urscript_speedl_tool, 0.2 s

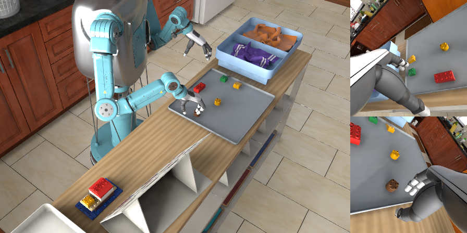R 104 1070 1110, 0 100 0, 98 0 18, 44, tips 15 17 124, 21 76 125, 4 77 125. L 135 966 1403, 0 100 0, -98 0 20, 96, tips 15 12 123, 21 -106 124, 4 -106 125. Base. Camera 1915, 2 71 71, 100 -3 0

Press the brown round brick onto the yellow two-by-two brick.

speedl(in_tool([0.107, 0.118, 0.025, 0.00, -0.02, -0.15]), a=5) # right
rq_move(137) # right
set_thumb([0.000, 0.000, 0.000]) # right
set_index([0.000, 0.000, 0.000]) # right
set_middle([0.000, 0.000, 0.000]) # right
speedl(in_tool([0.000, 0.000, 0.000, 0.00, 0.00, 0.00]), a=5) # left
rq_move(0) # left
set_thumb([0.000, 0.000, 0.000]) # left
set_index([0.000, 0.000, 0.000]) # left
set_middle([0.000, 0.000, 0.000]) # left
set_base([0.000, 0.000, 0.00])
